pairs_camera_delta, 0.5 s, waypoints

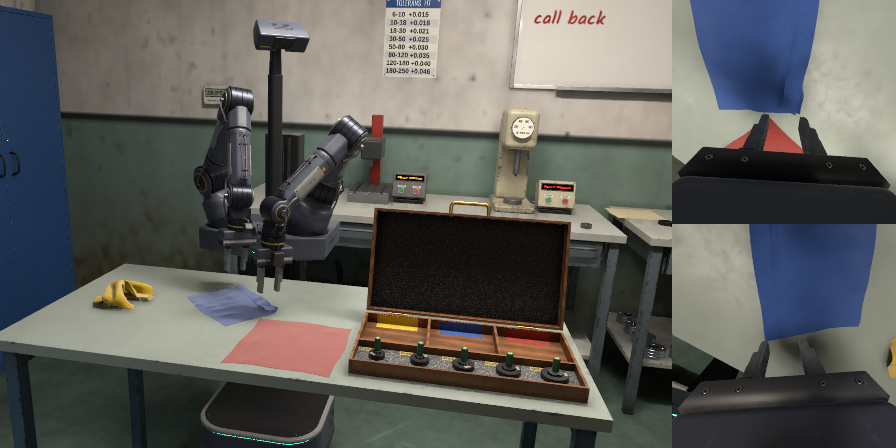R -316 134 1749, -11 98 20, -82 3 -57, 42. L -189 179 1568, -10 98 19, 82 -2 57, 42. Base. Camera 636, 3 -97 -24

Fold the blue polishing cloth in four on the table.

R: position x=-19 y=+0 z=-12 rotation rx=+2.7 ry=+1.1 rz=-3.8 | L: position x=-18 y=+2 z=-13 rotation rx=+2.7 ry=+1.1 rz=-3.8 | base forward=+0 left=+0 turn_left=+0.0
